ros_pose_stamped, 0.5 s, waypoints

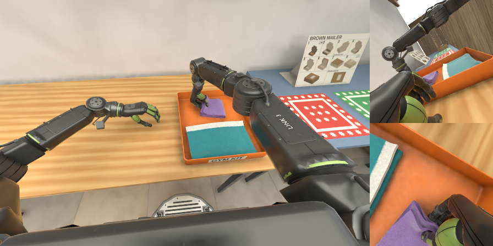R 597 -161 31, -14 -65 -74, 9 74 -67, 9, tips 17 34 125, 22 58 126, 4 58 126, -13 51 122, -28 52 110. L 464 109 76, -7 -55 -83, -18 83 -53, 31, tips 15 -24 124, 21 -70 126, 4 -70 125, -13 -70 122, -28 -72 109. Base. Head -5 52. Camera 99 -5 525, 61 -6 -79, -9 -100 0
right_pose: {position: {x: 0.5969, y: -0.1608, z: 0.0311}, orientation: {x: -0.066, y: -0.932, z: 0.354, w: 0.051}}
right_gripper: {position: 0.0095}
right_thumb: {thumb_x: 0.0168, thumb_y: 0.0336, thumb_z: 0.1253}
right_index: {index_x: 0.0216, index_y: 0.0584, index_z: 0.1261}
right_middle: {middle_x: 0.0039, middle_y: 0.0577, middle_z: 0.1260}
right_ring: {ring_x: -0.0128, ring_y: 0.0511, ring_z: 0.1218}
right_little: {little_x: -0.0277, little_y: 0.0523, little_z: 0.1096}
left_pose: {position: {x: 0.4641, y: 0.1088, z: 0.0763}, orientation: {x: 0.076, y: -0.955, z: 0.281, w: 0.062}}
left_gripper: {position: 0.0309}
left_thumb: {thumb_x: 0.0147, thumb_y: -0.0240, thumb_z: 0.1243}
left_index: {index_x: 0.0210, index_y: -0.0698, index_z: 0.1255}
left_middle: {middle_x: 0.0040, middle_y: -0.0700, middle_z: 0.1253}
left_ring: {ring_x: -0.0126, ring_y: -0.0704, ring_z: 0.1217}
left_little: {little_x: -0.0277, little_y: -0.0722, little_z: 0.1090}
base: {forward: 0.0000, left: 0.0000, turn_left: 0.000}
head: {pan: -0.089, tilt: 0.906}

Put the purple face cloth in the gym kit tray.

right_pose: {position: {x: 0.5973, y: -0.1615, z: 0.0314}, orientation: {x: -0.069, y: -0.932, z: 0.352, w: 0.050}}
right_gripper: {position: 0.0000}
right_thumb: {thumb_x: 0.0151, thumb_y: 0.0384, thumb_z: 0.1241}
right_index: {index_x: 0.0213, index_y: 0.0541, index_z: 0.1251}
right_middle: {middle_x: 0.0041, middle_y: 0.0555, middle_z: 0.1248}
right_ring: {ring_x: -0.0128, ring_y: 0.0517, ring_z: 0.1217}
left_pose: {position: {x: 0.4637, y: 0.1084, z: 0.0765}, orientation: {x: 0.076, y: -0.955, z: 0.281, w: 0.061}}
left_gripper: {position: 0.0311}
left_thumb: {thumb_x: 0.0148, thumb_y: -0.0237, thumb_z: 0.1243}
left_index: {index_x: 0.0210, index_y: -0.0693, index_z: 0.1255}
left_middle: {middle_x: 0.0040, middle_y: -0.0701, middle_z: 0.1253}
left_ring: {ring_x: -0.0125, ring_y: -0.0700, ring_z: 0.1216}
left_little: {little_x: -0.0276, little_y: -0.0719, little_z: 0.1090}
base: {forward: -0.0008, left: 0.0004, turn_left: 0.000}
